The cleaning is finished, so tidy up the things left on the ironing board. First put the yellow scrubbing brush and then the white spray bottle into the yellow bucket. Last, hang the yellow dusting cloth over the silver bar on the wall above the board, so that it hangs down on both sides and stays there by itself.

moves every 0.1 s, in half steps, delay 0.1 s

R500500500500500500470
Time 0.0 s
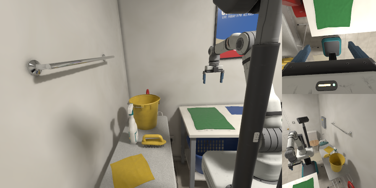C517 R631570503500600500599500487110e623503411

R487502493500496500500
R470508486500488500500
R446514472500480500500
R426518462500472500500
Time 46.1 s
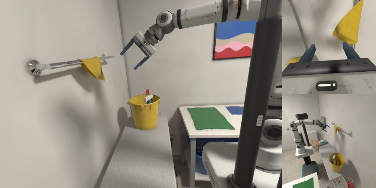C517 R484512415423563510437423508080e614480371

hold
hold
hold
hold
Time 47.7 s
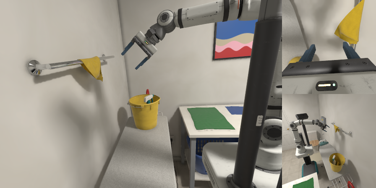C517 R485512415424564510436423508080e614480371

done
